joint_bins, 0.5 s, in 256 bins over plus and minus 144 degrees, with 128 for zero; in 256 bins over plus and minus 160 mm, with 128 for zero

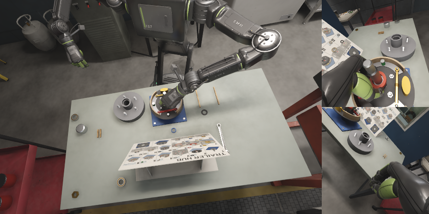R joints 62 109 -73 122 114 -45 -38, 323 -400 1014, 1 -1 -100, 76 65 0, 0, tips 15 46 122, 23 49 124, 5 47 121, -10 43 56, -22 42 51. L joints 98 58 -117 120 77 -29 39, 413 119 964, -19 -28 -94, -83 56 0, 27, tips 15 -17 124, 15 -74 125, 6 -45 63, -10 -43 56, -22 -41 51. Torso joints 472. Base. Camera 762 289 1761, -35 -21 -91, -29 95 -11

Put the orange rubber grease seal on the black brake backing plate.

128 128 128 128 128 128 128 0 128 128 128 128 128 128 128 128 128 128 128 128 128 128 128 127 128 128 128 127 129 128 31 128 128 128 128 128 128 128 128 128 128 128 128 128 128 128 128 128 128 128
